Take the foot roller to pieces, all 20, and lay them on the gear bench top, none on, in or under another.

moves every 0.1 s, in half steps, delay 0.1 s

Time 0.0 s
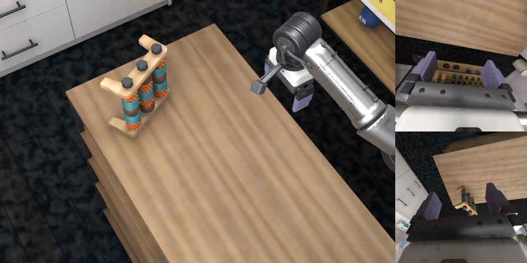C558 R536783552500600500552500415094e521774623 L551786458500600500448500585094e611775415

hold
B500500505
B500500517
B500500534
B500500549
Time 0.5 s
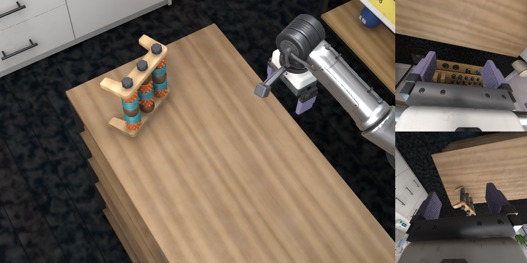C558 R535783548500600500555500416094e520774620 L554786456500600500445500584094e614775415

B500500561
B500500569
B500500571
B500500568
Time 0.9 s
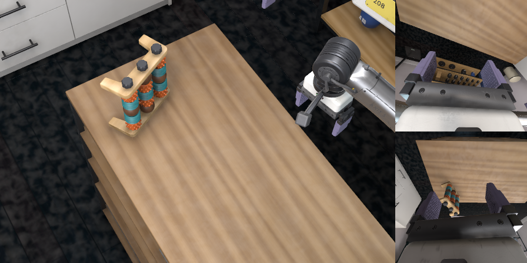C558 R536783528500600500569500428094e509774598 L571786440500600500431500572094e636775411

B500500561
B500500550
B500500534
B500500517
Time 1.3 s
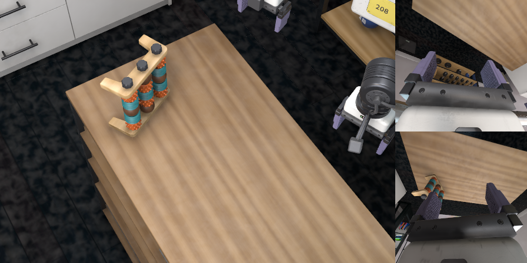C558 R541783509500600500580500440094e501774572 L590786428500600500420500560094e660775411

hold
hold
hold
hold
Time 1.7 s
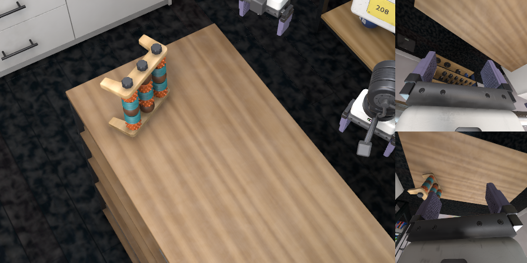C558 R541783508500600500581500442094e501774568 L592786428500600500419500558094e664775411

hold
hold
R502500498500502496500
R508502497499504492500
R512504495499508488500
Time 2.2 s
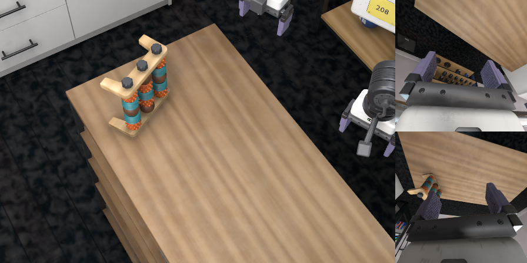C558 R541783508501600500581499441094e501774568 L592786428500600500419500558094e664775411

R518506496497512484500
R523504492498514478500
R527502490498518472500
R531500489499522468500e499508512
